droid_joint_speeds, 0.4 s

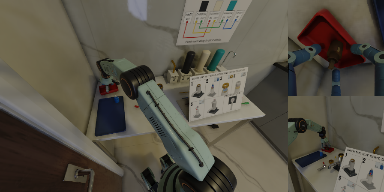R joints -7 49 52 -1 46 -91, 728 97 62, 37 5 -93, -15 99 -1, 62, tips 0 -39 146, 33 19 146, -34 20 146. Torso joints 205. Base. Camera 44 169 632, 57 -35 -74, -52 -85 0

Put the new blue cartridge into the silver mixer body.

[-0.02, -0.33, 0.16, -0.01, 0.32, -0.48, 0.62, 0.000, 0.013, 0.000, -0.011, -0.005, 0.000, 0.013, -0.006, 0.000, 0.000, 0.000, 0.000, 0.000]
